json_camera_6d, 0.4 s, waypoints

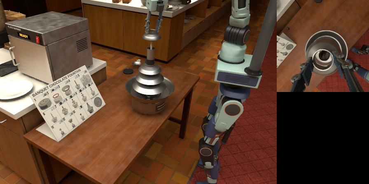R 78 -353 1263, -11 69 71, 91 -22 35, 50. Base. Camera 923, 1 -84 -54
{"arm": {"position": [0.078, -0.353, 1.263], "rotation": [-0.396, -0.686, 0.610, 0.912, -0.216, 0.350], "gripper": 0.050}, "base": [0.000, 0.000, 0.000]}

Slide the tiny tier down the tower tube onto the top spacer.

{"arm": {"position": [0.075, -0.290, 1.302], "rotation": [-0.385, -0.695, 0.606, 0.916, -0.208, 0.344], "gripper": 0.038}, "base": [0.000, 0.000, 0.000]}
